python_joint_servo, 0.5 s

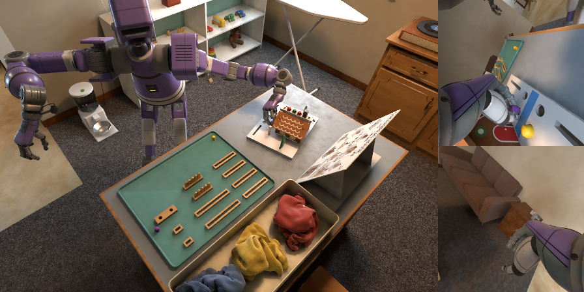R joints 140 86 -105 127 -119 80 -112, 458 -367 1002, 0 0 -100, 90 -43 0, 34, tips 15 22 125, 24 71 126, 6 71 125, -10 40 66. L joints -15 33 78 87 103 -94 -114, 165 589 859, 44 18 -88, -58 80 -13, 10, tips 15 -33 124, 24 -60 125, 6 -58 125, -10 -43 57. Torso joints 398. Base. Camera 1143 317 1816, -65 1 -76, 1 100 -1
right.servo_j([2.451, 1.502, -1.829, 2.212, -2.070, 1.388, -1.957])
right.gripper.move(0.034)
right.move_thumb(0.015, 0.022, 0.125)
right.move_index(0.024, 0.071, 0.126)
right.move_middle(0.006, 0.071, 0.125)
right.move_ring(-0.010, 0.040, 0.066)
left.servo_j([-0.270, 0.581, 1.369, 1.519, 1.793, -1.647, -1.986])
left.gripper.move(0.010)
left.move_thumb(0.015, -0.033, 0.124)
left.move_index(0.024, -0.060, 0.125)
left.move_middle(0.006, -0.058, 0.125)
left.move_ring(-0.010, -0.043, 0.057)
torso.move(0.398)
base.move(0.000, 0.000, 0.000)

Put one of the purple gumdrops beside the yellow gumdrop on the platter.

left.servo_j([-0.291, 0.608, 1.352, 1.526, 1.771, -1.649, -1.936])
left.gripper.move(0.000)
left.move_thumb(0.015, -0.041, 0.122)
left.move_index(0.023, -0.054, 0.124)
left.move_middle(0.006, -0.056, 0.123)
